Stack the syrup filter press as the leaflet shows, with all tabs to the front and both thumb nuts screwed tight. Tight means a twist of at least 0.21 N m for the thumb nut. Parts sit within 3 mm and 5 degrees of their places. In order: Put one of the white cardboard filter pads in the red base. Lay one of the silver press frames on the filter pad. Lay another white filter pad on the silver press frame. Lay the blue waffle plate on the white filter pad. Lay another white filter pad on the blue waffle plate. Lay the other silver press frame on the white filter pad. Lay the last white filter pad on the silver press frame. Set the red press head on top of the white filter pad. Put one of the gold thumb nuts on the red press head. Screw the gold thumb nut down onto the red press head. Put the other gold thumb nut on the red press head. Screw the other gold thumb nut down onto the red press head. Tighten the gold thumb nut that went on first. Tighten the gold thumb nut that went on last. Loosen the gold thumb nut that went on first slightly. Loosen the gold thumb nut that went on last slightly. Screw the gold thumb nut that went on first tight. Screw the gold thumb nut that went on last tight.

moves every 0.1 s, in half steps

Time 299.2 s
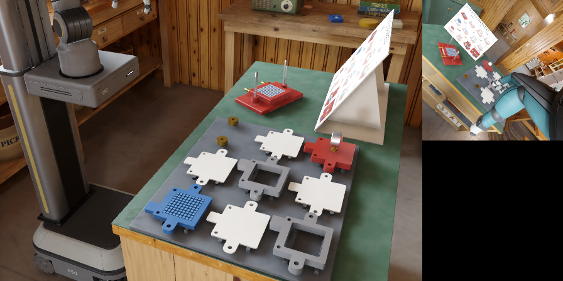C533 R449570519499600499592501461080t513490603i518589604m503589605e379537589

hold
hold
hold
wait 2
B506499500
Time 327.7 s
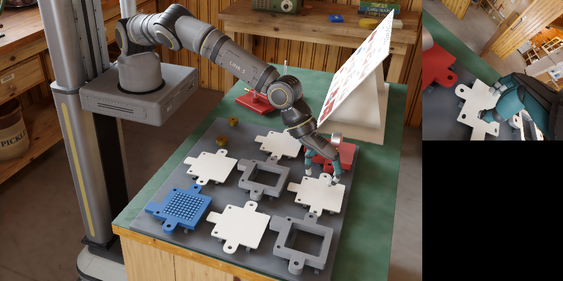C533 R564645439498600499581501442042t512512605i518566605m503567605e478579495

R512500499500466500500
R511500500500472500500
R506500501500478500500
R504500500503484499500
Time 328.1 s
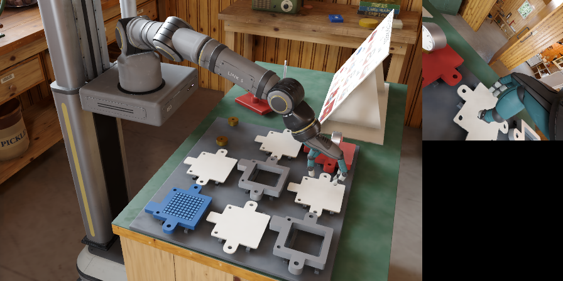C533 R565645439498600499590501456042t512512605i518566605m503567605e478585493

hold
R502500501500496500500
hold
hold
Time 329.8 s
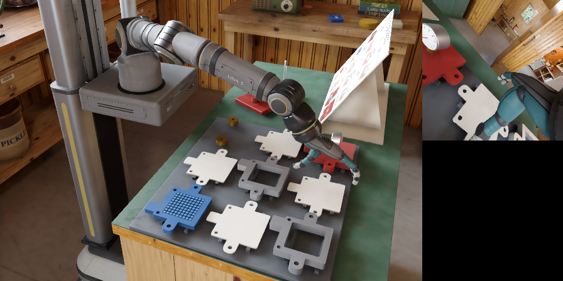C533 R566646439499600499592501462080t513473593i518605594m503605595e479587493

R501514498t500512507i500492504m500496501
R499520497t501500500i500496503m500496503
R501522498m500496504
R501520498t500497498i500498502m500497503
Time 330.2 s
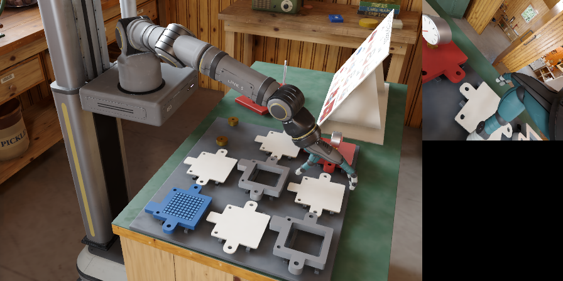C533 R566649439499600499592501462080t513476596i518601597m503602598e479588493

R500516500t499501501m500497502
R498512499t499504502m500499500
R498508499t500512506i500490504m500494502
Rt500500501i500499501m500499501
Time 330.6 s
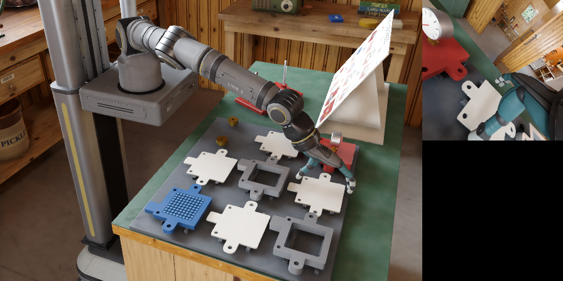C533 R566651439499600499592501462080t513480598i518598598m503600599e479590492

Rt500504502i500497502m500498501
Rt500496498i500505498m500502500
hold
hold
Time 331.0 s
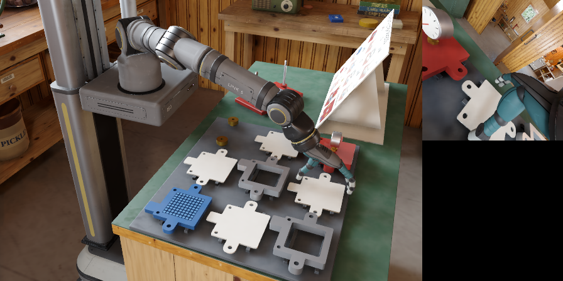C533 R566651439499600499592501462080t513481598i518598599m503599600e479590492

R499502502t500495497i500504497m500504497
R499506502
R501510503499502497500i500503498
R501514503
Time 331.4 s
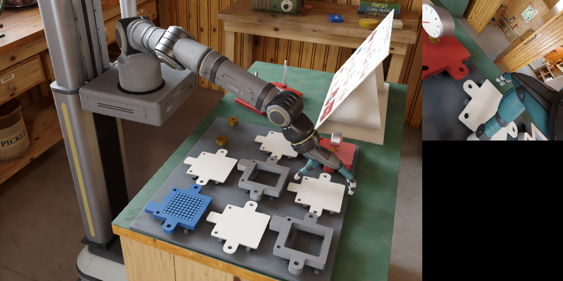C533 R566653439499600499592500461080t513476596i518602596m503603597e479590492

R501514503
R499516502
R500514500
R500510500
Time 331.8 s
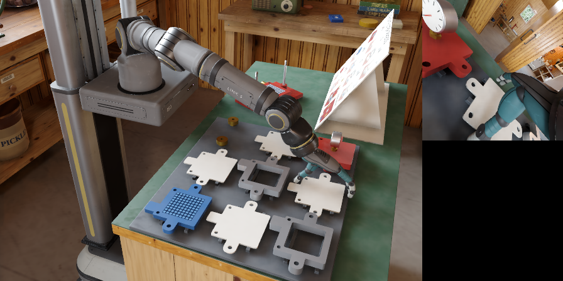C533 R566655439500600499592500461080t513476596i518603596m503603597e479590492

R500504500
hold
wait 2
Rt500504503i500494504m500495503
Rt500505503
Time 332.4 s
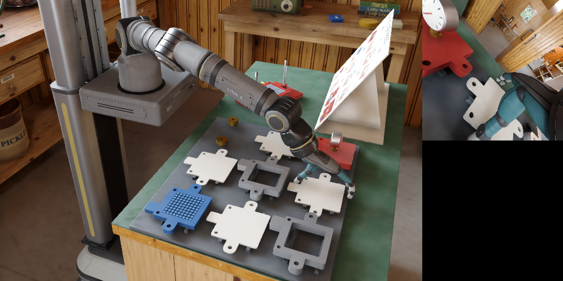C533 R566656439500600499592500461080t513477596i518602596m503602597e479591492

Ri500494504m500496503
Ri500494503m500496503
Ri500494503m500496503
Rt500502501i500495503m500496503
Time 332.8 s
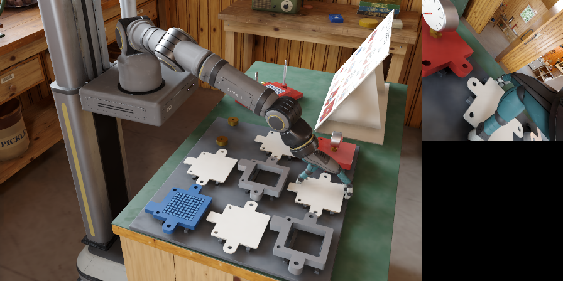C533 R566656439500600499592500461080t513481599i518595601m503597601e479591492

Rt500501501i500501500m500495503
Rt500498499m500495503
Rm500494503
Rm500493502
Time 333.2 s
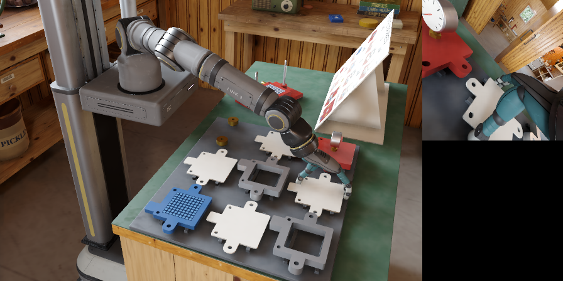C533 R566655439500600498592499461080t513480598i518595601m503594604e479591492

Rm500492501
hold
hold
Rm500496501
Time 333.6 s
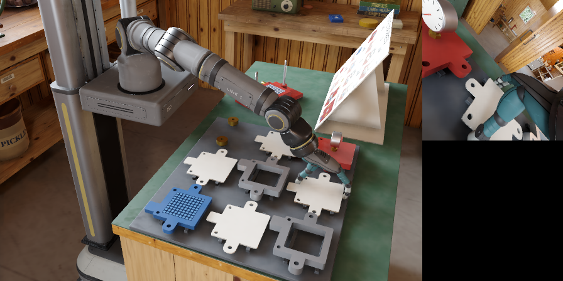C533 R566655439500600498592499461080t513479598i518595601m503591604e479591492

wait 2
R499502502
R499500502t500503501i500495502m501500500
R499498502t500508504i500492503m500498501
R499494502t500512505i500489504m500496501
R500494500t500511504m500495501
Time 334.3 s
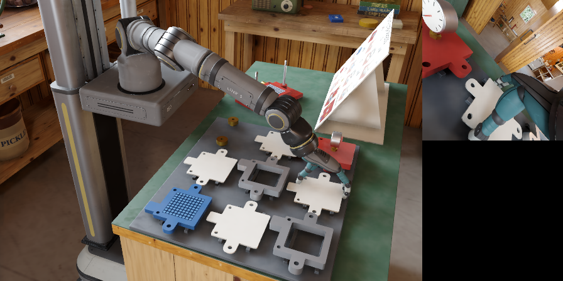C533 R566655439500600499592500461080t513482600i518591603m503591605e479590492

R501494498t500512504i500491503m500493501
Ri499490503
hold
hold
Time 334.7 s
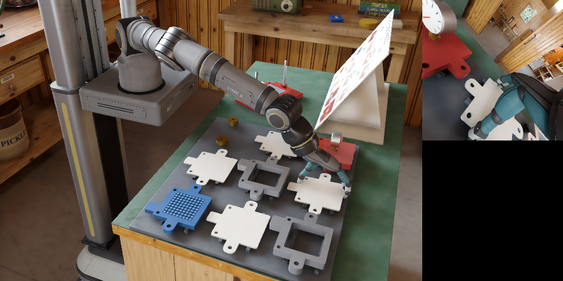C533 R566654439500600499592500461080t514484601i518592603m503591604e479590492

hold
hold
hold
Rt498509502i500489504m500492502
hold
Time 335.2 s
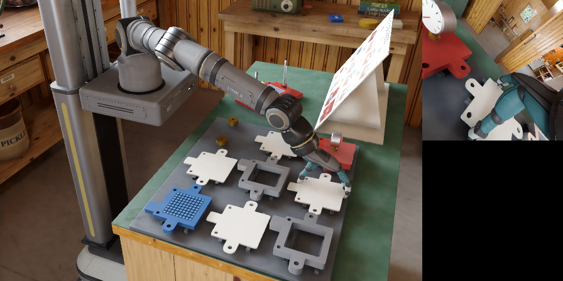C533 R566654439500600499592500461080t514484601i518593603m503591605e479590492

hold
hold
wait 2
Rt497508502m501491501
hold
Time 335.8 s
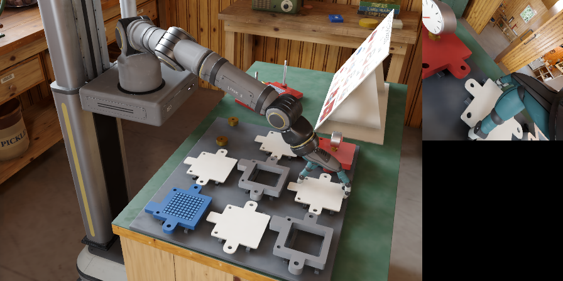C533 R566654439500600499592500461080t513484601i518592603m503591605e479590492

hold
hold
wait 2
R497496501
R497494501
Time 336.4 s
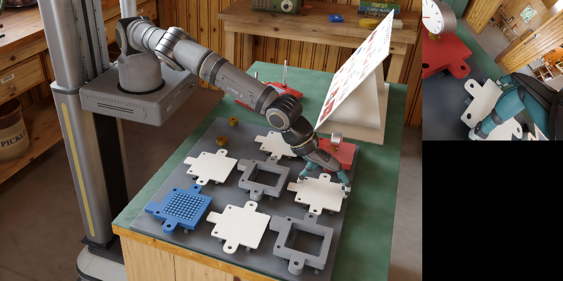C533 R566654439500600499592500461080t512483601i518592603m504591605e479590492

R497492501
R499490502
R501490503t499508502i500489503m500492501
R502490501
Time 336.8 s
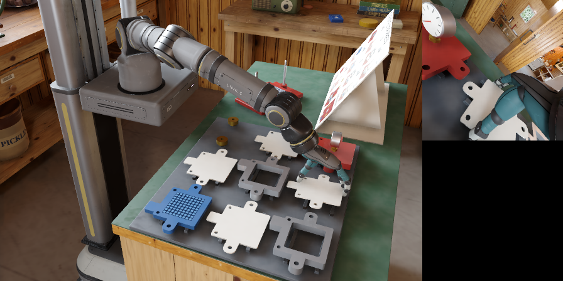C533 R566653439500600499592500461080t512487602i518587605m504587606e478589492

Rt501513503i500490502m500494500
Rt501509502i500496501
Rt501507502i500497501m500497499
Rt501505502i500497501m500497500
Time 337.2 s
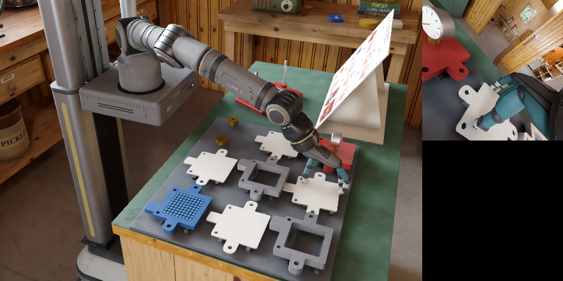C533 R566652439500600499592500461069t512498604i518579607m504581606e478589492

Rt500511503i500490499m500491499
hold
hold
Rt500507500i500497499m500497500
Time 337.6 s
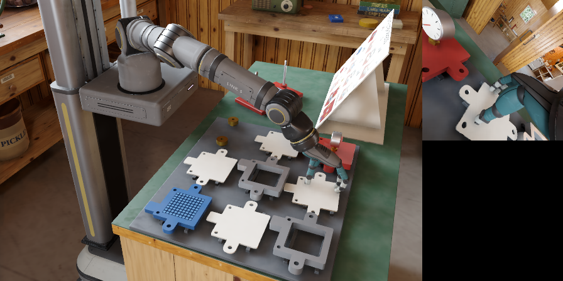C533 R566652439500600499592500461055t512504607i518570606m504573605e478588492

Rt501507499i500497499m500497500
Rt501507499i500497500m500497500
Rt501507499i500496500m500496500
Rt501508499i500496500m500496500
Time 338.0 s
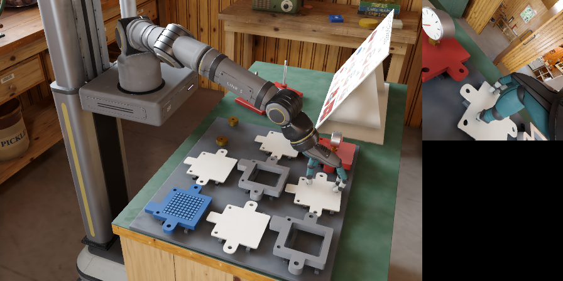C533 R566651439499600499592500461046t513509606i518566606m504569605e478588492

Rt500508499i500495499m500495500
Rt500508498i500494498m500494499
Rt500512497i500490498m500490499
Rt501512497i500490498m500490499
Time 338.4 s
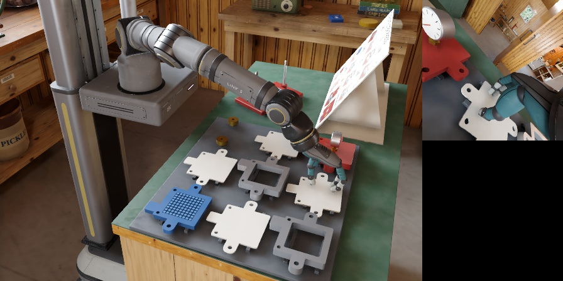C533 R566652439499600499592500461030t513518604i518559604m504562604e478589492

Ri500492499
Rt500507499i500494500m500494500
Rt500505499i500495500m500495500
Rt499495502i500504502m500501501
